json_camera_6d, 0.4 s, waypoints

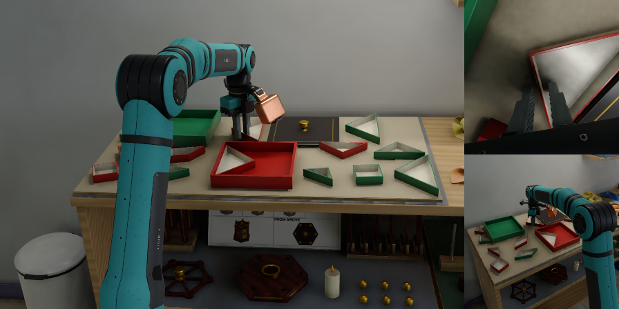R 30 -63 1789, 7 90 44, 81 -31 51, 20. Camera 1556, -6 -90 -43
{"arm": {"position": [0.030, -0.063, 1.789], "rotation": [-0.587, -0.320, 0.744, 0.807, -0.305, 0.505], "gripper": 0.020}}

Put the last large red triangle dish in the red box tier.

{"arm": {"position": [0.030, -0.066, 1.788], "rotation": [-0.587, -0.321, 0.744, 0.807, -0.305, 0.505], "gripper": 0.000}}
